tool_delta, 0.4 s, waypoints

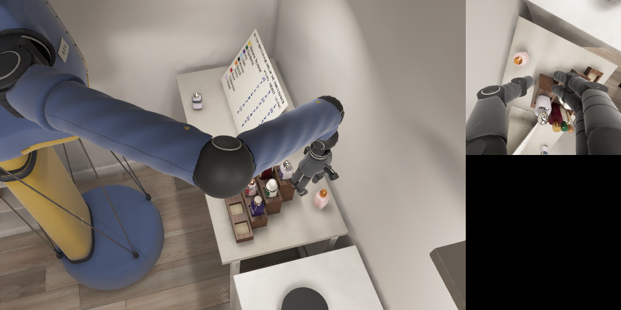R 260 1238 715, -1 100 0, -83 -1 -56, 35, tips 0 -30 177, 15 28 178, -15 28 178. Base. Camera 1456, 1 83 55, 100 -1 0

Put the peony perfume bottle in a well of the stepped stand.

R511441517500501464499t500500500i500500500m500500500
